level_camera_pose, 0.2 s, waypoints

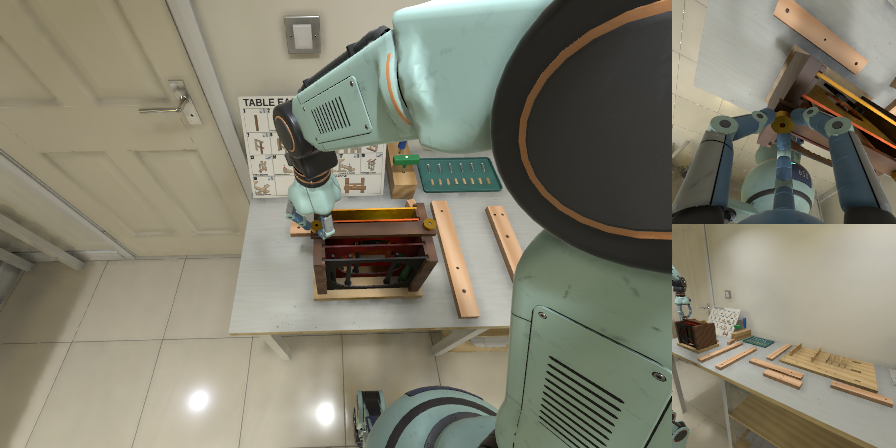R -39 507 329, 0 100 0, 100 0 3, 21, tips 0 -20 147, 15 8 146, -16 9 147. Base. Camera 742, 0 84 55, 100 0 0
R490627332500600500600500503021t500500500i500500500m500500500 B500500500

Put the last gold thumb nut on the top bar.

R490626332500600500599500490006t500506498i493496496m509495496
